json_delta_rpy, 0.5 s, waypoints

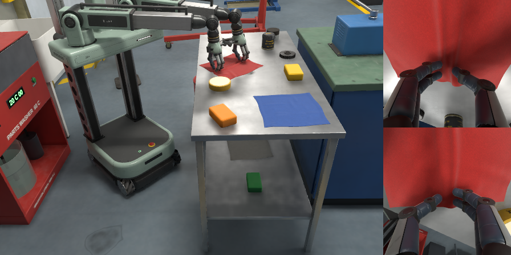R 550 323 821, 4 3 -100, 99 -11 4, 20, tips 0 -18 145, 12 18 146, -12 18 146. L 572 507 821, 9 13 -99, -99 10 -8, 18, tips 0 18 145, 12 -17 146, -12 -17 146. Camera 1688 -818 1553, -63 52 -57, 67 74 -6

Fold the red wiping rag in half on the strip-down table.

{"right": {"position": {"x": -0.5, "y": 0.2, "z": -5.8}, "rotation": {"roll": -0.4, "pitch": -0.6, "yaw": 0.0}, "grip": 0.07, "thumb": {"thumb_x": 0.0, "thumb_y": 5.6, "thumb_z": 0.6}, "index": {"index_x": 0.0, "index_y": -6.3, "index_z": 0.7}, "middle": {"middle_x": 0.0, "middle_y": -6.1, "middle_z": 0.8}}, "left": {"position": {"x": -0.8, "y": 1.0, "z": -6.1}, "rotation": {"roll": -0.6, "pitch": -0.6, "yaw": 0.0}, "grip": 0.01, "thumb": {"thumb_x": 0.0, "thumb_y": -10.0, "thumb_z": -3.1}, "index": {"index_x": 0.0, "index_y": 8.1, "index_z": -2.1}, "middle": {"middle_x": 0.0, "middle_y": 7.7, "middle_z": -1.8}}}
